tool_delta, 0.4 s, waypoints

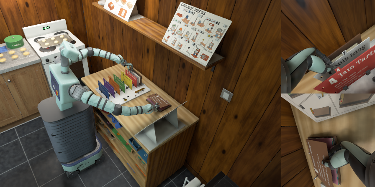R 201 1339 1406, 36 -2 93, 25 97 -7, 0, tips 14 31 104, 17 47 104, 4 40 102. L -63 1264 1826, 21 97 -13, -78 9 -62, 0, tips 13 -34 104, 17 -43 105, 4 -44 105. Base. Camera 1391, 2 65 76, 100 -3 0

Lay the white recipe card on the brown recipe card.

R500502479500500500501t499503499i500498500m500510503 L505497483500500500501t503478490i498515493m500506496 B500500500
